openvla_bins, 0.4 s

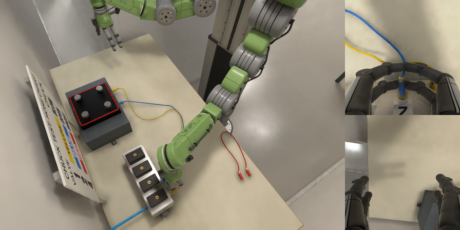R -321 -385 1043, -1 51 86, 65 66 -38, 126, tips 18 -74 147, 18 74 147, -18 74 147, -18 -74 147. L -8 253 850, -2 50 86, 44 78 -45, 0, tips 19 10 131, 18 -4 131, -18 -14 131, -18 11 130. Base. Camera 895, 1 -51 -86

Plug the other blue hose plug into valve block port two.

128 128 128 128 128 128 255 128 128 128 128 128 128 128 128 128 128 128 128 128 128 128 128 125 123 1 128 128 128 128 128 128 128 128 128 128 128 128 128 128 128
